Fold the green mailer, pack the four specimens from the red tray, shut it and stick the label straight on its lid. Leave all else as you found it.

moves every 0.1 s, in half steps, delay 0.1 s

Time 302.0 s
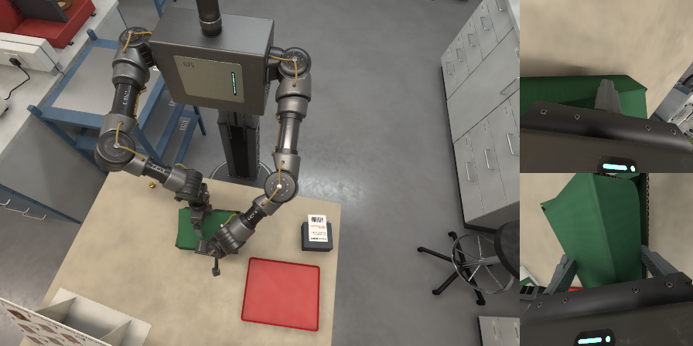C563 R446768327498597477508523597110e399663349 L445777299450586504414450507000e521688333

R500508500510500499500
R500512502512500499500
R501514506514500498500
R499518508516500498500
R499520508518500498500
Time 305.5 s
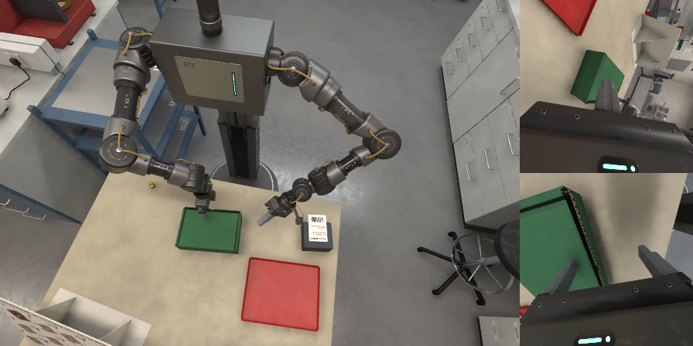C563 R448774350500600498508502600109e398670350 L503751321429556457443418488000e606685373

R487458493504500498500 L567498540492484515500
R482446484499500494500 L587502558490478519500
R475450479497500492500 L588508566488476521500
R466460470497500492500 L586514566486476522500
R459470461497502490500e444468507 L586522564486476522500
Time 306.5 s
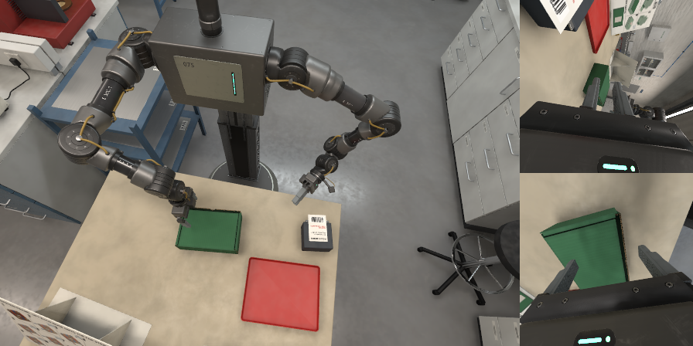C563 R434759335511599496509503600109e378657352 L542760346437524426477403489024e615687399

R466496448497500494500 L595544505487474524500e468576556
R470498453497500494500 L590544491488476521500e466574566
R473498457497500494500 L583542486490478517500e460572573
R480500464 L571538486492482515500e459564563
R485500472498500496500 L557532487493486511500e461554547
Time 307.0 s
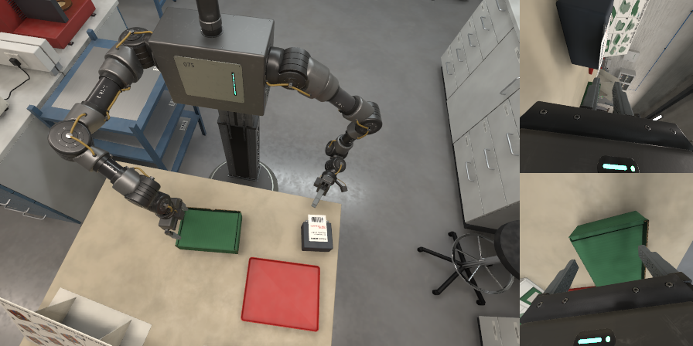C563 R426758323516599494509505599109e371656354 L564770346450505413496400496024e608704413

R492500485 L533520490497490506500e473534525
R495500493 L515510494
hold
hold
hold
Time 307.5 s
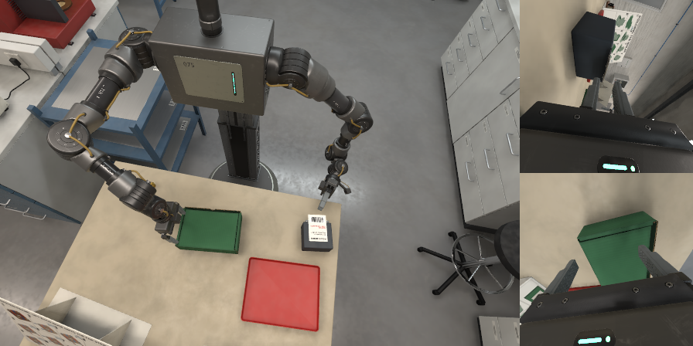C563 R425759320517598493509506599109e370656354 L570773345455501411500400498024e603712420

hold
hold
L500498502
hold
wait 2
L492502481
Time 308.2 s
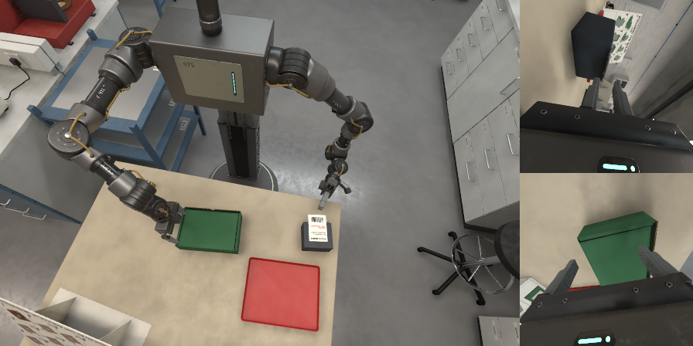C563 R425759320517598493509506599109e370656354 L570773345455501411500400498024e603712420

L484504464e495506493
R500500500 L481504456e493506489
L483502462
L486500469
L492502481
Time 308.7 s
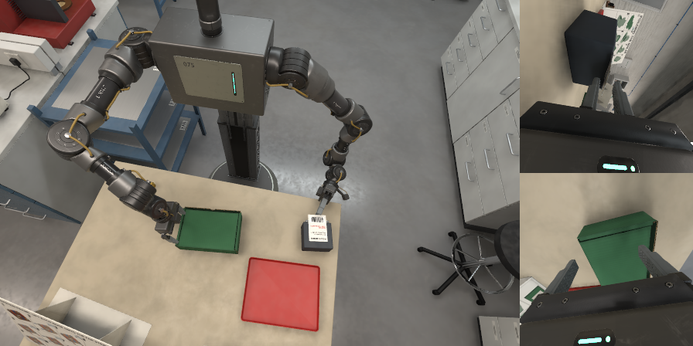C563 R425758320517598493509506599109e370656354 L566774336455501411500400498024e601713417

L495500491
hold
hold
hold
L500500500500500500496
hold
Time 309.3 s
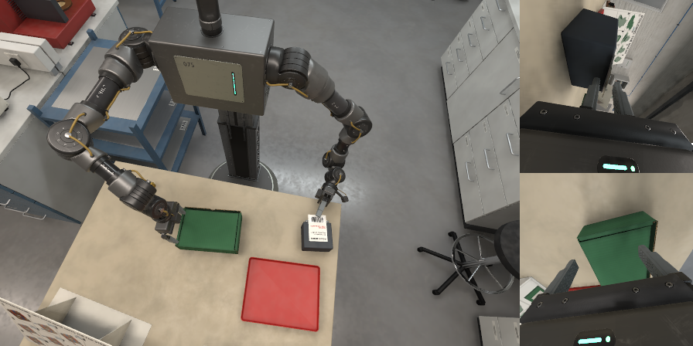C563 R425758320517598493509506599109e370656354 L566774335455501411500400498020e601713416

L500500500500500500496
hold
L500500500500500500496
hold
L500498500500500500497
